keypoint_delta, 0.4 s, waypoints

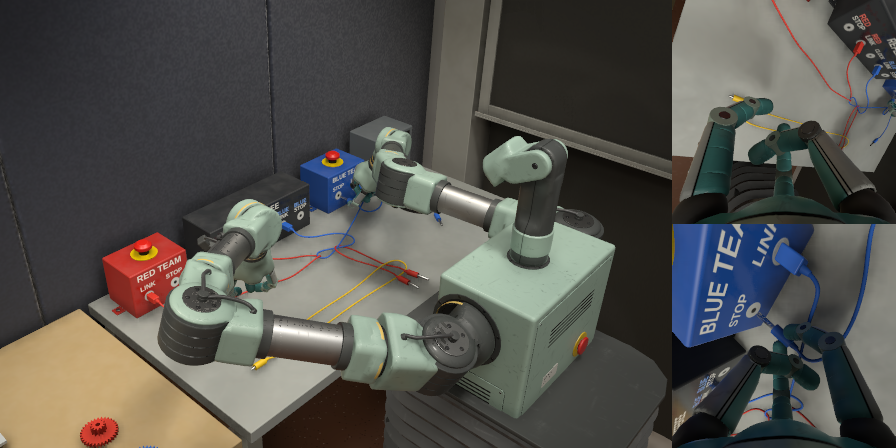R 55 975 1696, -38 86 34, 65 51 -57, 18, tips 0 28 100, 12 1 146, -12 1 146. L -173 862 1165, -15 87 48, -26 -50 83, 33, tips 0 -29 102, 20 -11 147, -19 -11 147. Base. Camera 1027, 0 53 85, 100 -1 0

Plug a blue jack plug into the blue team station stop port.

R488500510509507491490492508t500500500i484498492m517498492 L500500500501502496499498504i500500500m500500500 B500500500
